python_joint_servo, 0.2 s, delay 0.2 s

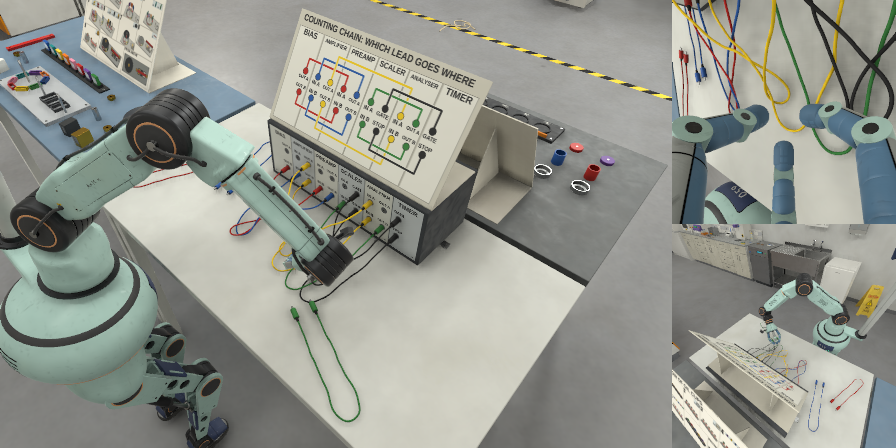R joints 61 43 91 45 78 44, 336 -330 103, 35 63 -69, -50 -50 -71, 29, tips 0 -22 146, 20 11 147, -20 11 147. Torso joints 280. Base. Camera -142 -852 925, 52 46 -72, 66 -75 0
arm.servo_j([1.067, 0.745, 1.592, 0.782, 1.369, 0.769])
arm.gripper.move(0.029)
arm.move_thumb(0.000, -0.022, 0.146)
arm.move_index(0.020, 0.011, 0.147)
arm.move_middle(-0.020, 0.011, 0.147)
torso.move(0.280)
base.move(0.000, 0.000, 0.000)

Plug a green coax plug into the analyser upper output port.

arm.servo_j([1.221, 1.037, 1.173, 0.707, 1.644, 0.592])
arm.gripper.move(0.030)
arm.move_index(0.020, 0.012, 0.146)
arm.move_middle(-0.020, 0.011, 0.146)
